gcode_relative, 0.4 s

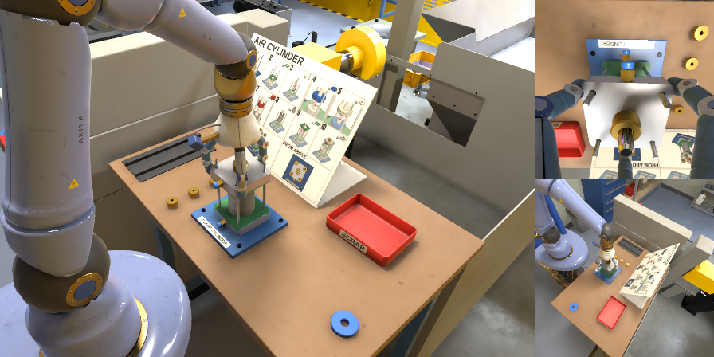R 424 61 137, 0 -1 -100, 58 82 -1, 99, tips 0 -55 147, 52 30 146, -49 30 146. Base. Camera 1 -407 646, 57 52 -64, 69 -72 3

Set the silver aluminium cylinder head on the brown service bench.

G91 G1 X-0.6 Y-0.2 Z5.8 A0.0 B0.0 C0.0 S84.2
